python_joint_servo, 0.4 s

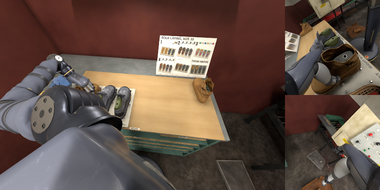R joints 69 91 -44 127 73 -91 58, 422 -422 363, 0 0 -100, 91 -42 0, 96, tips 15 -12 123, 21 106 124, 4 106 125, -13 107 122, -28 104 102. L joints -58 48 65 86 104 -102 -90, 130 585 116, -17 -10 -98, -56 83 2, 62, tips 15 -10 125, 21 -87 126, 4 -88 125, -12 -85 121, -27 -85 109. Torso joints 799. Base. Head 45 53. Camera 102 51 642, 42 42 -80, 70 -71 0
right.servo_j([1.209, 1.594, -0.776, 2.212, 1.277, -1.582, 1.004])
right.gripper.move(0.096)
right.move_thumb(0.015, -0.012, 0.123)
right.move_index(0.021, 0.106, 0.124)
right.move_middle(0.004, 0.106, 0.125)
right.move_ring(-0.013, 0.107, 0.122)
right.move_little(-0.028, 0.104, 0.102)
left.servo_j([-1.007, 0.831, 1.133, 1.502, 1.817, -1.785, -1.571])
left.gripper.move(0.062)
left.move_thumb(0.015, -0.010, 0.125)
left.move_index(0.021, -0.087, 0.126)
left.move_middle(0.004, -0.088, 0.125)
left.move_ring(-0.012, -0.085, 0.121)
left.move_little(-0.027, -0.085, 0.109)
torso.move(0.799)
base.move(0.000, 0.000, 0.000)
head.move(0.780, 0.932)

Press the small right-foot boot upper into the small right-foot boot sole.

right.servo_j([1.209, 1.598, -0.777, 2.210, 1.279, -1.577, 1.001])
left.servo_j([-1.023, 0.828, 1.174, 1.527, 1.829, -1.812, -1.542])
left.gripper.move(0.047)
left.move_thumb(0.016, -0.046, 0.117)
left.move_index(0.021, -0.071, 0.125)
left.move_middle(0.004, -0.074, 0.123)
left.move_ring(-0.012, -0.080, 0.121)
